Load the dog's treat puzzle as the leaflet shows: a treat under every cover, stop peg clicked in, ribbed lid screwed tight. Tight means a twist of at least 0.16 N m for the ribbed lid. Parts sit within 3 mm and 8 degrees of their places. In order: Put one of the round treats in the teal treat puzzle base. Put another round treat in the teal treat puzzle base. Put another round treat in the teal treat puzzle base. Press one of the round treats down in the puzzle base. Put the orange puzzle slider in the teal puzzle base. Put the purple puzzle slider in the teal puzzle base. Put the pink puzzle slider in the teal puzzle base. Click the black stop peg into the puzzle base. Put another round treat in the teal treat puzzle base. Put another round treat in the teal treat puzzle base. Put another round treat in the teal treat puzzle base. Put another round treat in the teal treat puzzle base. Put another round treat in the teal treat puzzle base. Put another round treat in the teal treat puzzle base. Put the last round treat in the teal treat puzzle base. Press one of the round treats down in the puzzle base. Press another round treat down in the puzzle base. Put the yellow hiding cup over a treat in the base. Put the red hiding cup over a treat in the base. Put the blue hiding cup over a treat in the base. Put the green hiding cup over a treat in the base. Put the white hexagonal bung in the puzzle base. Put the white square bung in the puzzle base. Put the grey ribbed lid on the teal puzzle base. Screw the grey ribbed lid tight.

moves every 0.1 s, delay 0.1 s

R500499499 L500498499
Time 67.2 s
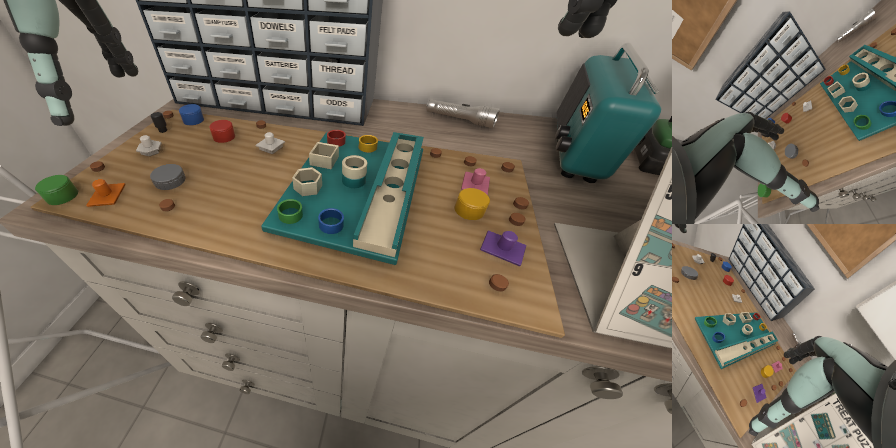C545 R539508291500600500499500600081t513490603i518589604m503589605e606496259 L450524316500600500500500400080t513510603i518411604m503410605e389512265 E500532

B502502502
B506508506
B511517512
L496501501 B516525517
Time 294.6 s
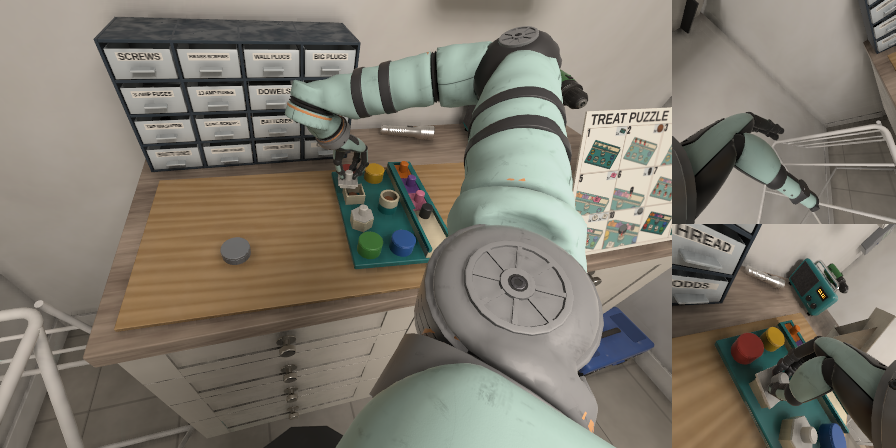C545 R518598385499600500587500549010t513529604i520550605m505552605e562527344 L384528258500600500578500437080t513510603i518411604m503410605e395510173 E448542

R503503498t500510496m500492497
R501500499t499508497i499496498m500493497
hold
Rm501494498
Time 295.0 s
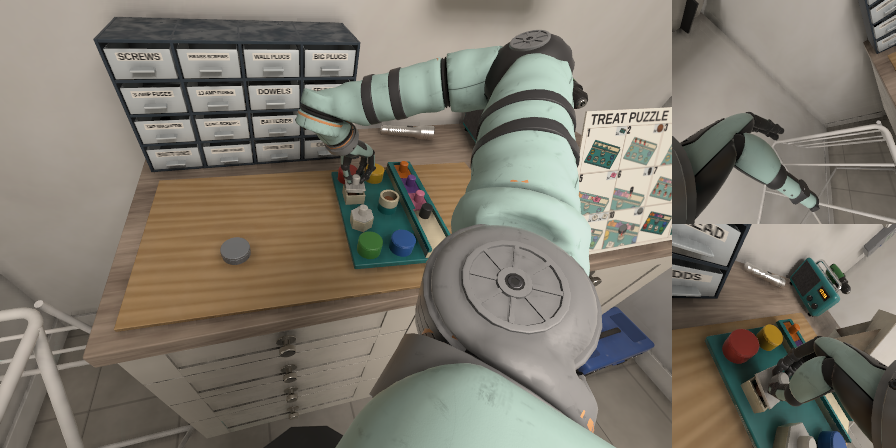C545 R520600385500600500587500550010t513528604i520549605m505552605e562527344 L384528258500600500578500437080t513510603i518411604m503410605e395510173 E448542

R501498499500499501500
R501497499500494502500
R501498498501490503500
R501500498501493502500
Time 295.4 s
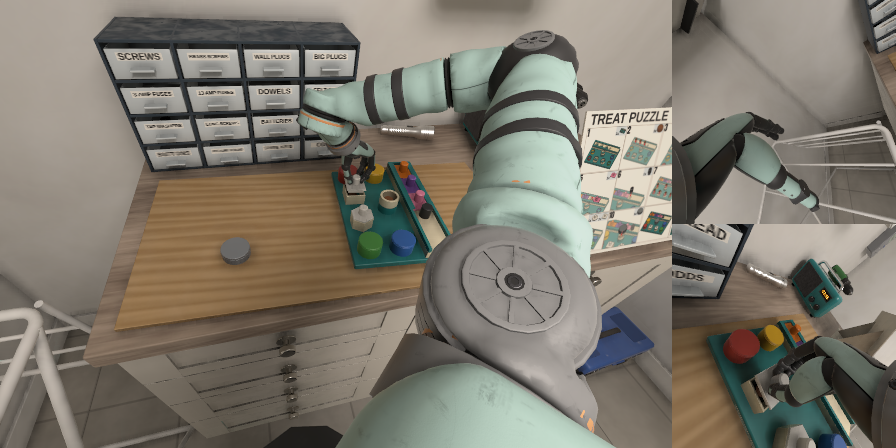C545 R520600385498600500583501555011t512528604i520549604m506552606e565527343 L384528258500600500578500437080t513510603i518411604m503410605e395510173 E448542

R501502499
R500503499
R499504499
R500504499
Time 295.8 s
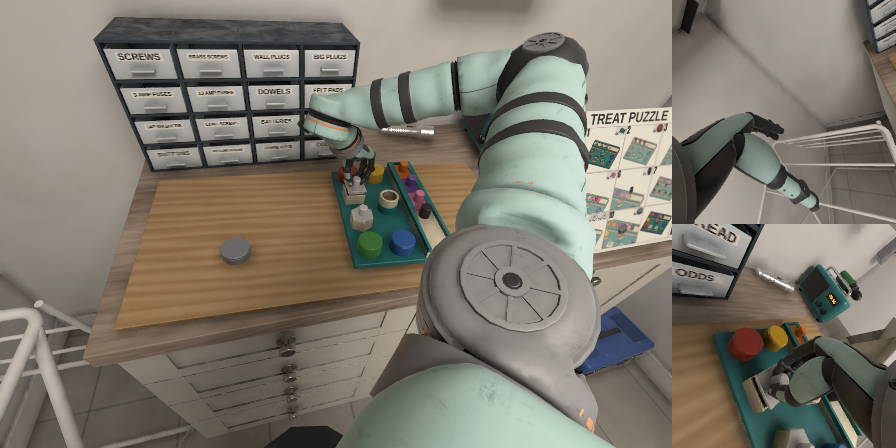C545 R520601385497600501581502558011t512528604i520549604m506552606e565528343 L384528258500600500578500437080t513510603i518411604m503410605e395510173 E448542

R501503499t501510497m499494497
R501501499
hold
Ri500498500
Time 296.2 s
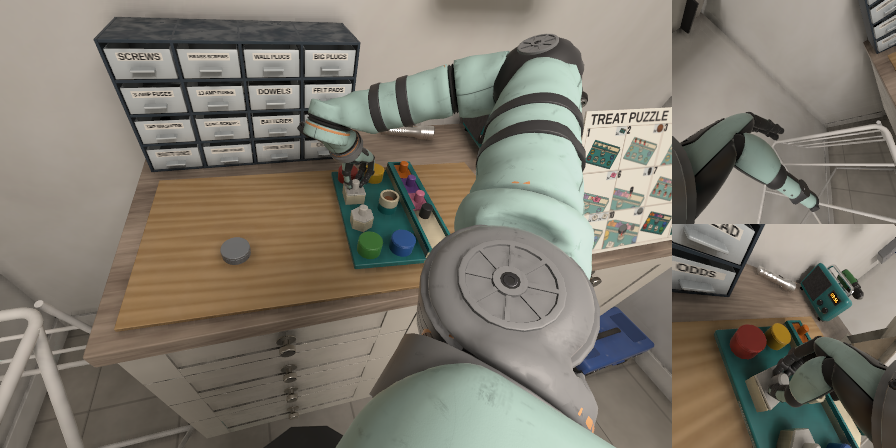C545 R520603385497600501581502558011t513527604i520549604m505552605e565528343 L384528258500600500578500437080t513510603i518411604m503410605e395510173 E448542

hold
Rt500507498m500496499
Rt500502499i500499499m500498499
Rt500499500i500500499m500501500
Rt500499500i500501500
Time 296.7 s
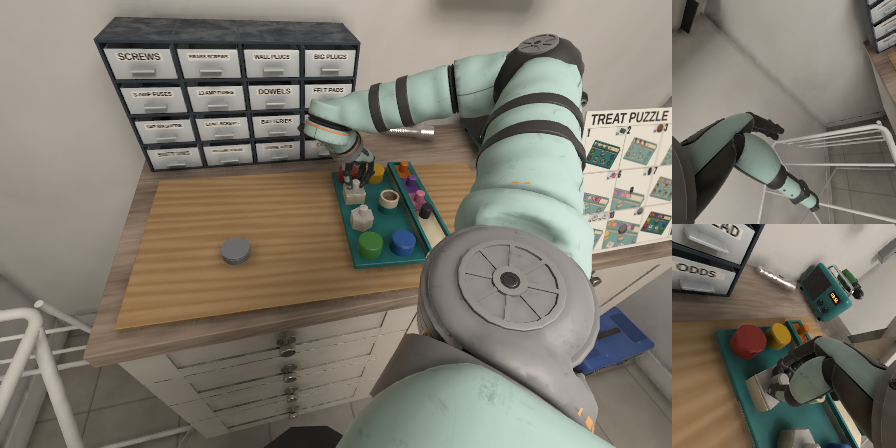C545 R520603385497600501581502558012t513527604i520549604m505552605e565528343 L384528258500600500578500437080t513510603i518411604m503410605e395510173 E448542

Rt500498500i500502500m500502500
Rt500498500i500503500m500503500
Rt500494500i500507500m500506500
Rt500489500i500513501m500511500
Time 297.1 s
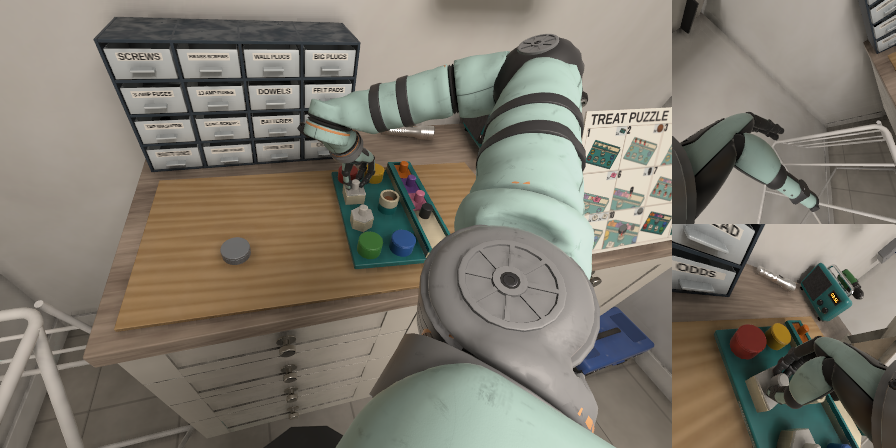C545 R520603385497600501581502558017t513524604i520552604m505555605e565528343 L384528258500600500578500437080t513510603i518411604m503410605e395510173 E448542

Rt500484500i500517501m500515500
Rt500482500i500520501m500517500
Rt500482500i500519500m500518500
Rt500487500
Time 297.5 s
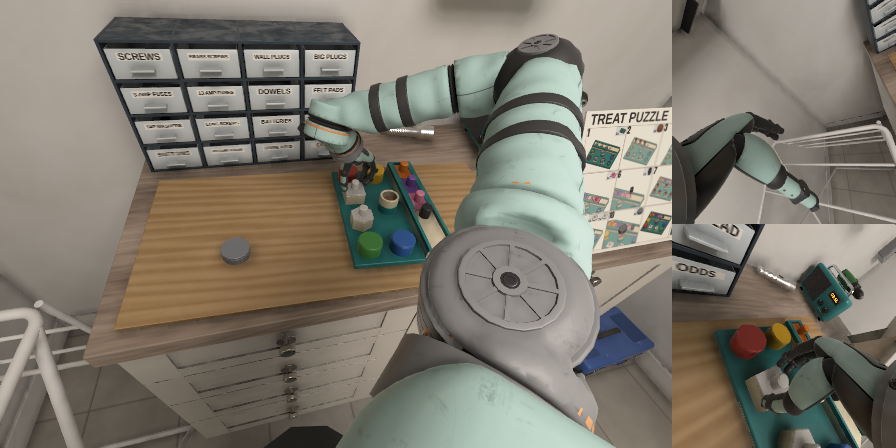C545 R520603385497600501581502558052t513507604i520572606m505572605e565528343 L384528258500600500578500437080t513510603i518411604m503410605e395510173 E448542

hold
hold
hold
hold
hold
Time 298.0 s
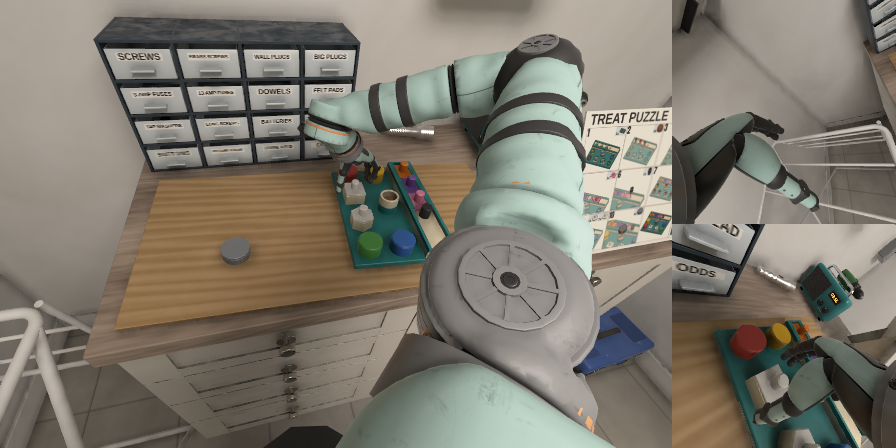C545 R520603385497600501581502558072t512497604i520581605m505582605e565528343 L384528258500600500578500437080t513510603i518411604m503410605e395510173 E448542

hold
R500497499
R500492499
R499485498
R493477493
R484472487500499500500
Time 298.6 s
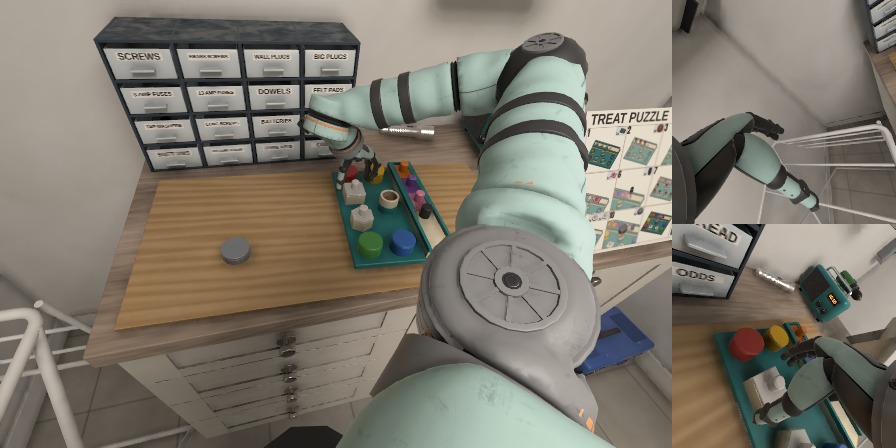C545 R520599385497600501581502558072t512497604i520581605m505582605e566527343 L384528258500600500578500437080t513510603i518411604m503410605e395510173 E448542

R471481479
R459494473500499499500
R455502472
R454506473
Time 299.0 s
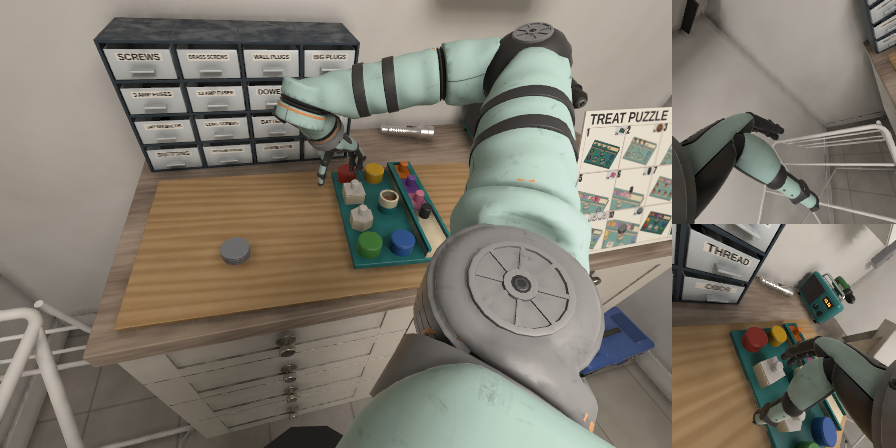C545 R505593375498600501580501560072t512497604i520581605m505582605e554526347 L384528258499600500578500437080t513510603i518411604m503410605e395510173 E448542

R455508473499500500500
R456510472499499500500
R458511470
R460512468500499500500
